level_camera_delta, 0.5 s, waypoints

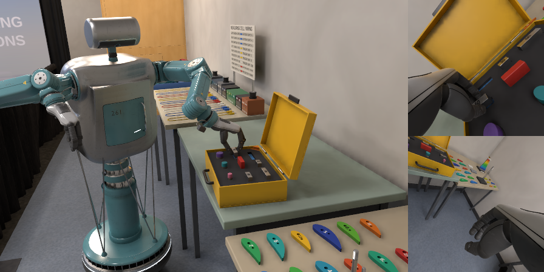R -430 365 1023, 0 100 0, 66 0 -75, 16, tips 15 31 125, 22 62 126, 4 62 125. L 92 464 1169, 17 98 7, -97 18 -16, 9, tips 15 -34 124, 20 -57 125, 4 -59 125. Base. Camera 1347, -1 33 95, 100 5 0

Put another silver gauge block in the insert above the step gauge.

R500500500500500500499t499500500i500500500m500500500 L498503497495500499491t502485495i500512495m500504498 B500500500
